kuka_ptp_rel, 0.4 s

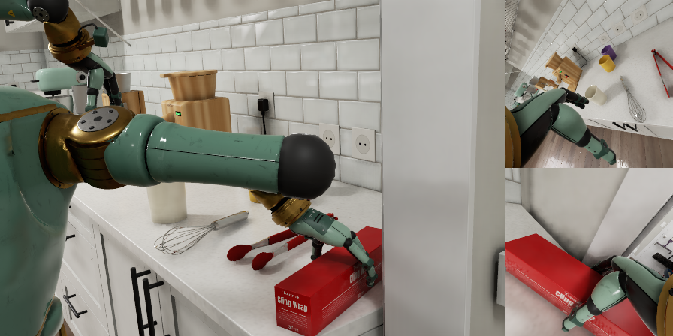R joints 117 100 44 128 -140 -101 156, 266 -447 43, 30 -15 -94, -45 -89 0, 81, tips 13 -9 104, 18 88 105, 3 89 105. L joints 144 3 86 97 107 85 -88, 324 -53 291, 0 0 -100, -100 0 0, 81, tips 13 10 103, 18 -89 104, 3 -89 105. Torso joints 755. Camera -469 -483 385, 95 21 -23, 20 -98 -7

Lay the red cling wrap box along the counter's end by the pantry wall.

R: PTP_REL {A1 -0.01, A2 0.06, A3 0.03, A4 0.06, A5 -0.04, A6 -0.03, A7 -0.02}
R: GRIP(46.9)
R: SET_thumb({thumb_x 0.2, thumb_y 16.8, thumb_z 0.4})
R: SET_index({index_x -0.1, index_y -18.3, index_z 0.4})
R: SET_middle({middle_x 0.1, middle_y -18.0, middle_z 0.0})
L: PTP_REL {A1 0.03, A2 0.02, A3 0.03, A4 0.05, A5 0.02, A6 0.01, A7 0.04}
